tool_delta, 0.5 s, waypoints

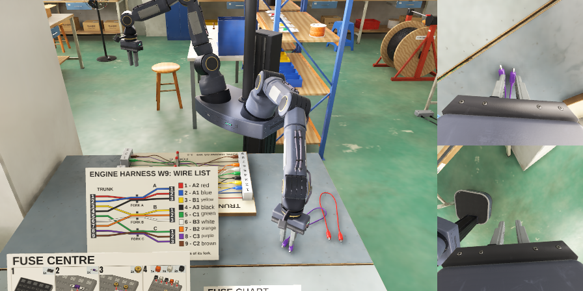R -446 547 1717, 0 100 0, -87 0 49, 23. L 228 852 784, 0 100 0, -82 0 57, 21. Base. Camera 878, 0 52 85, 100 0 0

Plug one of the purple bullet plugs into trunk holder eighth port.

R500500500 L532507506500500496500 B500500500
